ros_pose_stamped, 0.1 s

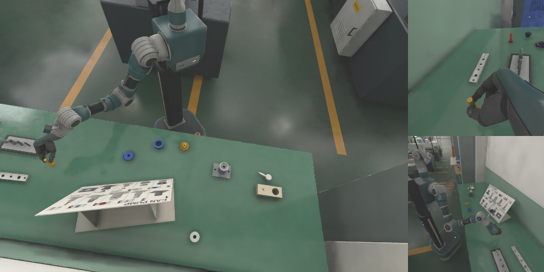R 192 -747 899, 59 -41 -69, -57 -82 0, 3, tips 15 32 125, 16 55 125, 6 45 67, -10 41 60, -22 41 53. Base. Camera 783 -375 1753, -36 31 -88, 53 85 8
pose: {position: {x: 0.1916, y: -0.7475, z: 0.8993}, orientation: {x: 0.879, y: -0.272, z: 0.375, w: 0.118}}
gripper: {position: 0.0026}
thumb: {thumb_x: 0.0150, thumb_y: 0.0322, thumb_z: 0.1245}
index: {index_x: 0.0162, index_y: 0.0551, index_z: 0.1251}
middle: {middle_x: 0.0060, middle_y: 0.0445, middle_z: 0.0671}
ring: {ring_x: -0.0095, ring_y: 0.0410, ring_z: 0.0597}
little: {little_x: -0.0216, little_y: 0.0406, little_z: 0.0533}
base: {forward: 0.0000, left: 0.0000, turn_left: 0.000}

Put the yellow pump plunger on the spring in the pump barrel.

pose: {position: {x: 0.1693, y: -0.7053, z: 0.9278}, orientation: {x: 0.898, y: -0.198, z: 0.383, w: 0.086}}
gripper: {position: 0.0000}
thumb: {thumb_x: 0.0158, thumb_y: 0.0388, thumb_z: 0.1224}
index: {index_x: 0.0170, index_y: 0.0494, index_z: 0.1232}
middle: {middle_x: 0.0060, middle_y: 0.0444, middle_z: 0.0668}
ring: {ring_x: -0.0105, ring_y: 0.0420, ring_z: 0.0587}
little: {little_x: -0.0214, little_y: 0.0406, little_z: 0.0532}
base: {forward: -0.0001, left: 0.0000, turn_left: 0.000}
